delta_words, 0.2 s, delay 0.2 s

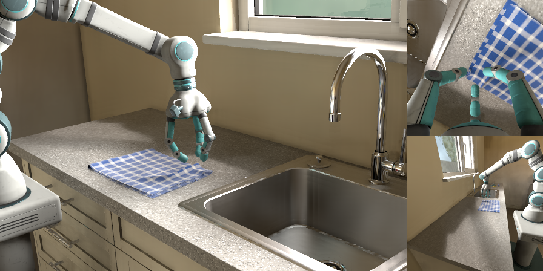R -48 472 1388, 9 99 -9, -68 13 72, 44, tips 0 -32 179, 28 15 179, -27 16 179. Camera 538, -1 29 96, 100 5 0

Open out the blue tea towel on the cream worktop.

R right 1 down 15 near 17 ccw 1 close 1t500501500i500500500m500500500
